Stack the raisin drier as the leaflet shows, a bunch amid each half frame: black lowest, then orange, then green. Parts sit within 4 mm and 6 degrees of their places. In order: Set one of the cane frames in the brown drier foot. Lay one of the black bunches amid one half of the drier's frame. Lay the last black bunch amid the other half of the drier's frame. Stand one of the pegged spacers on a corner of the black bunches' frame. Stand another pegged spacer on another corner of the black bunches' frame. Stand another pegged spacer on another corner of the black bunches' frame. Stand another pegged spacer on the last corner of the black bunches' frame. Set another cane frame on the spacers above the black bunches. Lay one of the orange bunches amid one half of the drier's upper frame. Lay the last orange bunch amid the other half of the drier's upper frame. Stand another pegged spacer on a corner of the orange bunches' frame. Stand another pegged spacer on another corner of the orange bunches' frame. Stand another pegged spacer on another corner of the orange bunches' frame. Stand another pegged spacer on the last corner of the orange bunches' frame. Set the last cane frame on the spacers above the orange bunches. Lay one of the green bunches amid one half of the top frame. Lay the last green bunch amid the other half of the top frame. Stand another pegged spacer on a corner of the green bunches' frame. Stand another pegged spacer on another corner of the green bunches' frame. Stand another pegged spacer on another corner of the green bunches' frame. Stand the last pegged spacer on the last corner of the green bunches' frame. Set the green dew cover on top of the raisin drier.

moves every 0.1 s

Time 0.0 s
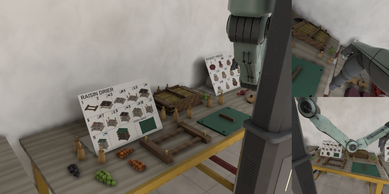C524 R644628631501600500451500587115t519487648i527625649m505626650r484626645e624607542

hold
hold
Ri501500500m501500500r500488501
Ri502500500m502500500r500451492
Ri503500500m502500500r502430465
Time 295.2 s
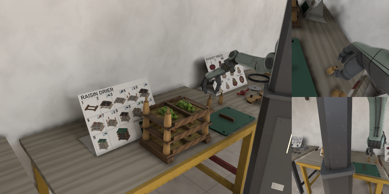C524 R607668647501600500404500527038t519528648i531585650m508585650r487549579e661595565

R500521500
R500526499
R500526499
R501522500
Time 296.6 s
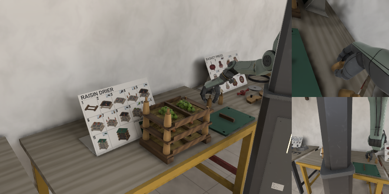C524 R607684646501600501404500527031t519531648i531581650m508581650r487549579e660593569

Rt500504500i500495500m500495500
Rt500503500i500495500m500495500
Rt500503500i500494500m500495500
Rt500504500i500494500m500495500
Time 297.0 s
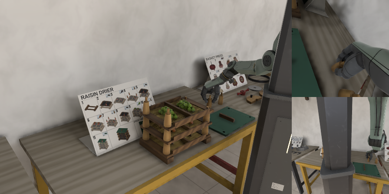C524 R607684646501600501404500527022t520534649i531575650m508576650r487549579e660593569

Rt500499500i500497500m499500500
Rt500504499i499498499m500499499
Rt501510497i499497498m500497498r500500497
Rt501512497i499496498m500496498
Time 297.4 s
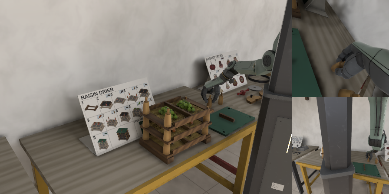C524 R607684646501600501404500527020t520535648i531574650m508575649r487549578e660593569

Rt501508498i499496499m500497499r500500496
Ri499495499m500496499r500500497
R499495499t500508499r500500497
R497485497r500500497
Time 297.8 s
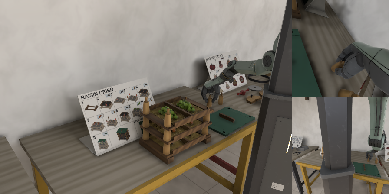C524 R606682646501600501404500528020t520535648i531574650m508575649r487549574e660593569

R491476489t501509498r500501497
R483471477t501510497m500496498r500501497
R477470469t501511497i499494498m500495498r500501497
R474471465t501511497r500501497
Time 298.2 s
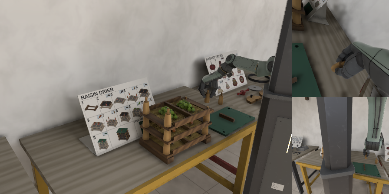C524 R599669636501600502404500528020t520535648i531574650m508575649r487550570e661597558

R473473464
R473474464r500501498
R474473463
R474472463
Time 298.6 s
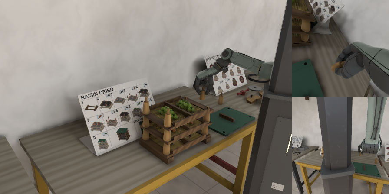C524 R587657620501600502404500528020t520535648i531574650m508575649r486551567e663599546

R474472463
R474472463
R475472464
R475473464
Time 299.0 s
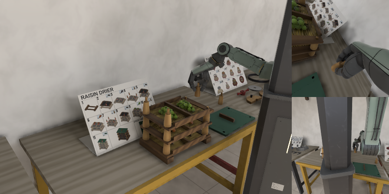C524 R576645604501600502404500528020t520535648i531574650m508575649r486551567e665599541

R475473464
R474473465
R473474465
R471474465
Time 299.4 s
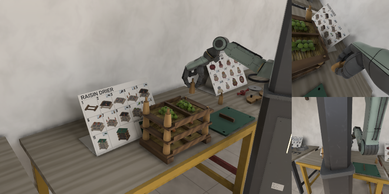C524 R564633588501600502404500528020t520535648i531574650m508575649r486551567e663599539

R473480466
R478488470
R484498478
R491508487
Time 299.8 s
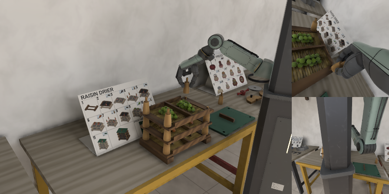C524 R555629577501600502404500528020t520535648i531574650m508575649r486551567e659599540

R497511495
R500508499
R501504500
hold
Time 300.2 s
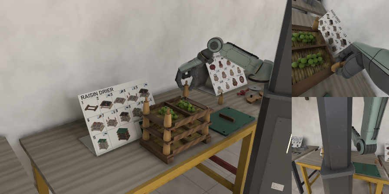C524 R555633576501600501404500527020t520535648i531574650m508575649r486551567e660599539

hold
hold
R500501500
R500503499
R501504499
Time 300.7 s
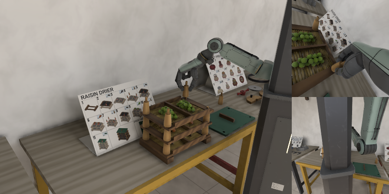C524 R555633576501600501404500527020t520535648i531574650m508575649r486551567e660599539

R501505499
R500506500
R500506500
R500505500
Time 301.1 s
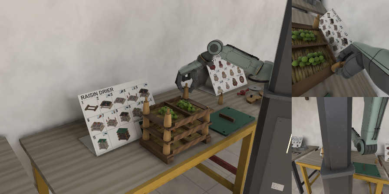C524 R555636576501600501404500527020t520535648i531574650m508575649r486551567e661599539

R500505500
R501506500
hold
R500502500
hold
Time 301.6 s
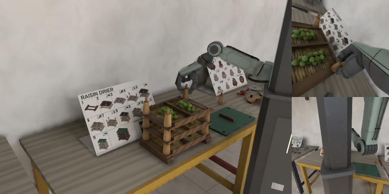C524 R555637576500600501404500527020t520535648i531574650m508575649r486551567e661599538

hold
R500501500t500508498i500497499m499496499
Rt500502500i500499500m500499500
Rt500499500i500501500m500501500
hold
Rt500499500i500501500m500501500
R501500500i500501500m500501500
Rt500496500i500504500m500504500
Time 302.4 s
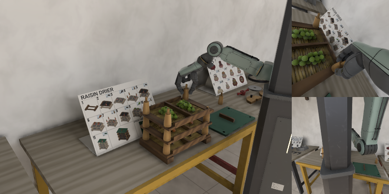C524 R555638576501600501404500527024t519533649i531576650m508576649r486551567e661599538

R500498500t500493500i500509500m500509500r500498504
R499489500t500494500m500507500r500497507
R499478501500501500500t500498500r500498509
R502466503r500499507
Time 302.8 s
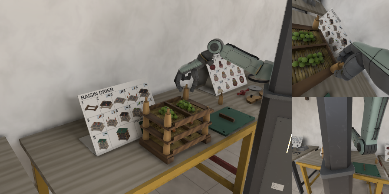C524 R555633576500600501404500528038t519527649i531584650m508584649r487548574e660599539

R507458507499501500500r500500505
R516461517499503500500
R525470527500505499500
R531486534500506499500r500500501
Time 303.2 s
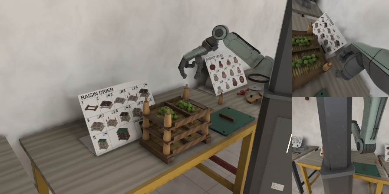C524 R561617583500600501405500532038t519528649i531585650m508584649r487548579e658599541

R533501537500507499500
R533513538500507499500
R532519537500506499500
R531523536501506499500
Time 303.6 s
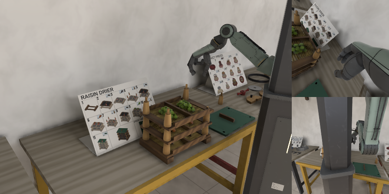C524 R575620599500600500409500541038t519528649i531585650m508584649r487548580e663599541

R531525535501507500500
R531525536501507500500
R531525536501506499500
R530526535501506499500
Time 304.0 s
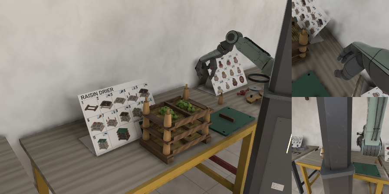C524 R589631614501600500413500550038t519528649i531585650m508584649r487548580e667600539

R530526534501507500500
R531525534501507500500
R532524534501507499500
R532524535500506499500
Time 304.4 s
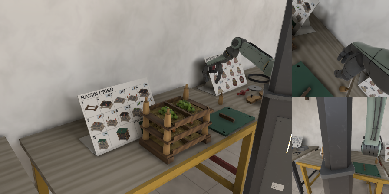C524 R602642629500600500419500558038t519528649i531585650m508584649r487548580e667599541

R530525535500506499500
R529524535501507499500
R528524534501507500500
R528525533501506500500
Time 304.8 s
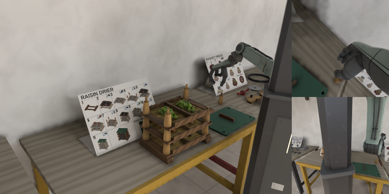C524 R615653645500600499425501566038t519528649i531585650m508584649r487548580e666599548

R528526532501506499500
R526526529501505499500
R521524524501504499500
R511519514501503499500
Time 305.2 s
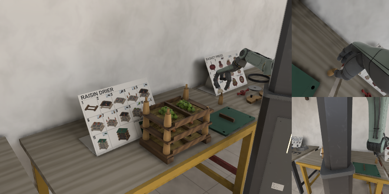C524 R627665657501600499430501571038t519528649i531585650m508584649r487548580e667597557

R503513504
R500506500
R499502499501500500500
hold
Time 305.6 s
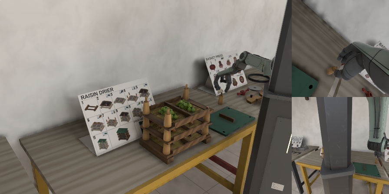C524 R627668658501600500431501572038t519528649i531585650m508584649r487548580e667597558

R500500500
hold
hold
R500511499
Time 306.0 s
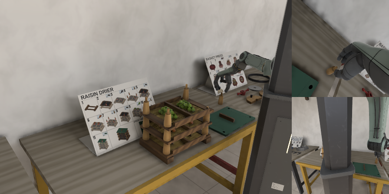C524 R627668658501600500431500572038t519528649i531585650m508584649r487548580e667597558

R500522499
R499527500
R499526501
R500521500
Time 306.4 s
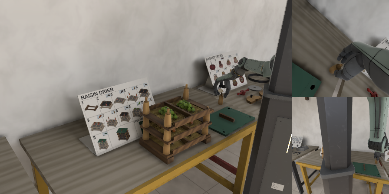C524 R627679658501600500431501572038t519528649i531585650m508584649r487548580e666596561

R500514500
R500509500
R500505500
R500502500
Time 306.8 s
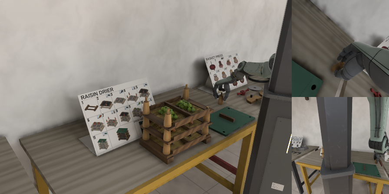C524 R627684658501600500431500572038t519528649i531585650m508584649r487548580e666595563

hold
hold
hold
Rt500503500i500496500m500497500
Rt500505500i500495500m500496500
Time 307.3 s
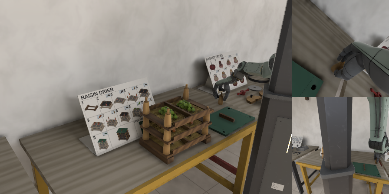C524 R627684658501600500431500572034t519529649i531583650m508583649r487548580e666595563

Ri500495500m500496500
Rt500504500i500495500m500496500
Rt500504500i500495500m500496500
Rt500504500i500495500m500496500
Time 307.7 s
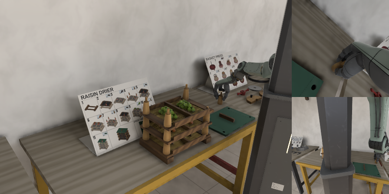C524 R627684658501600500431500572024t520534649i531576650m508578650r487548580e666595563

Rt500504500i500494500m500496500
Rt500499500i500499500m500496500
Rt500504499i499498499m500499500r500500499
Rt501510497i499496498m500498498r500500497
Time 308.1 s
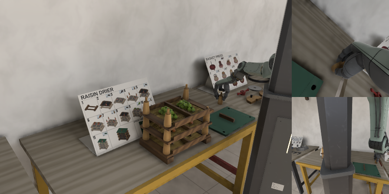C524 R627684658501600500431500572022t519534649i531574650m508576650r487548579e666595563

Rt501513497i499495498m500498498r500500496
Rt501509498i499496499r500500496
Ri499495499m500496499r500500497
R499495498t501509498r500500497
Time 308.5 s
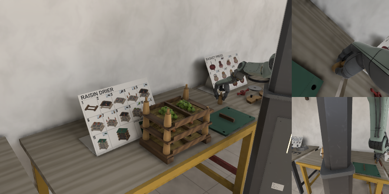C524 R627683658501600500431500572020t519536648i531575650m508576649r487548574e666595563

R498485494500498500500i499494498r500501497
R493477482500494500500t502509498r500501497
R487474468500490500500t502510497r500501497
R483475458500487500500t502512497i499494498m500495498r500501497
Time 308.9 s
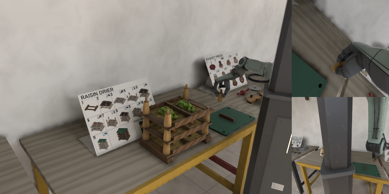C524 R623674648501600501423500564020t519536648i531574650m508576649r487549570e667598554

R481476455500485500500i499493498r500501497
R480477454499484500500r500501498
R480476454499484500500r500502499
R480476454499484500500
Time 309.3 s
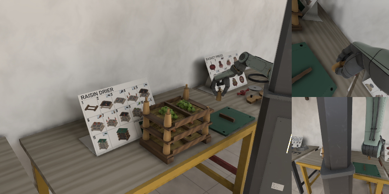C524 R615663628501600502411500545020t519536648i531574650m508576649r486551568e669600540

R480477453499484501500
R479478453498484501500
R479479454498484500500
R479479455499484500500
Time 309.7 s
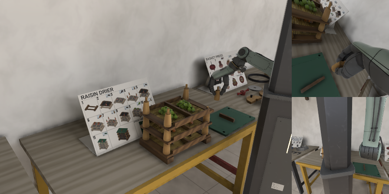C524 R606653608501600502403501522020t519536648i531574650m508576649r486552568e672600531

R479479454499484501500
R480479454498485501500
R481479453498485500500
R480478453499484500500
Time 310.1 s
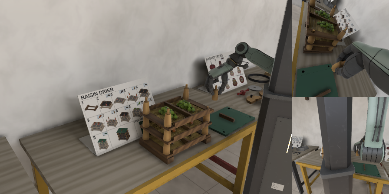C524 R598644588501600502400501500020t519536648i531574650m508576649r486552568e676599526

R479478453499484501500
R479477454498484501500
R479477454498484500500
R479478454499484500500
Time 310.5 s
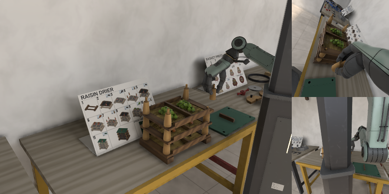C524 R589634568501600502403502476020t519536648i531574650m508576649r486552568e679599527

R479480453499484501500
R479485454498484501500
R481492458498486501500
R486500468498489500500
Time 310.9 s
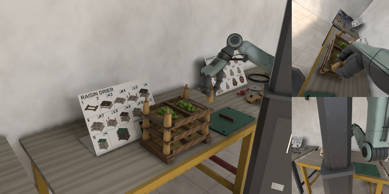C524 R581628550500600502410501456020t519536648i531574650m508576649r486552568e677599531

R491509481499493500500
R496512492
R500510497
R500505499499500501500
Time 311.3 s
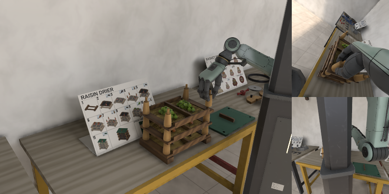C524 R580633546500600502412501452020t519536648i531574650m508576649r486552568e677599531

hold
hold
hold
R499502501
R499504502
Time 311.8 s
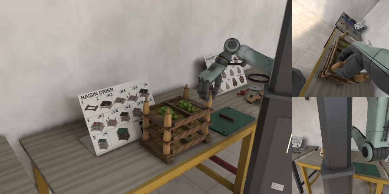C524 R579633547500600501412500452020t519536648i531574650m508576649r486552568e677599531

R499504501
R499505500
R500506500
R500506500
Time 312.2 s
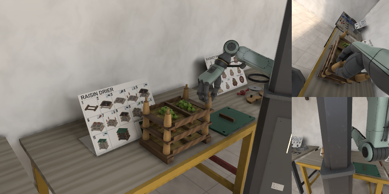C524 R579636547500600501412500452020t519536648i531574650m508576649r486552568e677599531

R500505499
R500505499
R500505500
hold
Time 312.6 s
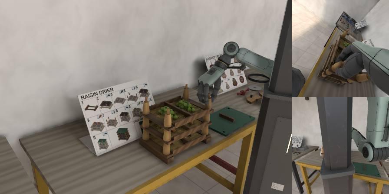C524 R579637547500600501412500452019t519536648i531574650m508575649r486552568e678599531

R500500500
hold
hold
Rt503512497m499495498
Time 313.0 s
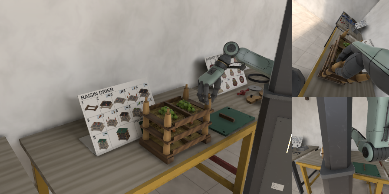C524 R579637547500600501412500452019t519536648i531574650m508575649r486552568e678599531

hold
hold
R499500500t502509498i499496499m500496499
Rt500503500i500498500m500499500
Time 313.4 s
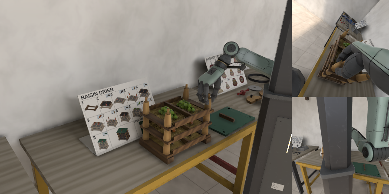C524 R579637547500600501412500452020t520536648i531574650m508575649r486552568e678599531

R500500500t499500500i500501500m500501500
Rt500500499
R500500500t500500499i500501500m500501500
Rt500499500i500501500m500502500
Rt500497500i500503500m500504500
